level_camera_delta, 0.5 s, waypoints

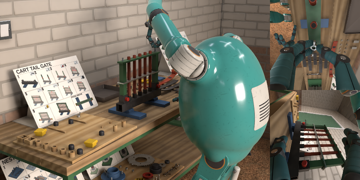R 232 561 1999, -75 -21 -62, 28 -96 -2, 126, tips 0 -75 146, 12 74 147, -12 74 147. L 105 349 2090, 0 100 0, -76 0 65, 6, tips 0 11 145, 12 -11 147, -12 -12 147. Base. Camera 1523, 0 28 96, 100 1 0

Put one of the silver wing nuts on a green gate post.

Rt500500500i500500500m500500500 L500503500500500500494t500493497i500503499m500507498
